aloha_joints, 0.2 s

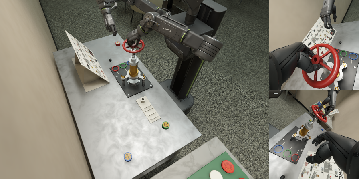R joints 128 55 -110 86 140 -81 -54, 493 -239 322, 0 0 -100, 11 99 0, 45, tips 13 10 104, 20 68 106, 5 68 105, -8 34 55, -17 33 50. L joints 132 29 -100 104 107 -60 47, 458 -15 353, -6 -10 -99, -84 54 0, 15, tips 12 -20 104, 12 -57 104, 5 -38 53, -9 -36 47, -18 -35 42. Torso joints 593. Base. Camera 816 653 916, -29 -53 -80, -88 48 0
[2.312, 0.513, -1.753, 1.822, 1.870, -1.056, 0.822, 0.18, 0.012, -0.020, 0.104, 0.012, -0.057, 0.104, 0.005, -0.038, 0.053, -0.009, -0.036, 0.047, -0.018, -0.035, 0.042, 2.229, 0.966, -1.924, 1.495, 2.440, -1.410, -0.944, 0.56, 0.013, 0.010, 0.104, 0.020, 0.068, 0.106, 0.005, 0.068, 0.105, -0.008, 0.034, 0.055, -0.017, 0.033, 0.050, 0.593, 0.000, 0.000, 0.000]

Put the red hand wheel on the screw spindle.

[2.307, 0.518, -1.758, 1.835, 1.859, -1.048, 0.830, 0.01, 0.015, -0.050, 0.092, 0.018, -0.028, 0.092, 0.005, -0.038, 0.053, -0.009, -0.035, 0.047, -0.018, -0.035, 0.042, 2.229, 0.966, -1.924, 1.495, 2.440, -1.410, -0.944, 0.57, 0.013, 0.010, 0.104, 0.020, 0.068, 0.106, 0.005, 0.068, 0.105, -0.008, 0.034, 0.055, -0.017, 0.033, 0.050, 0.593, 0.000, 0.000, 0.000]
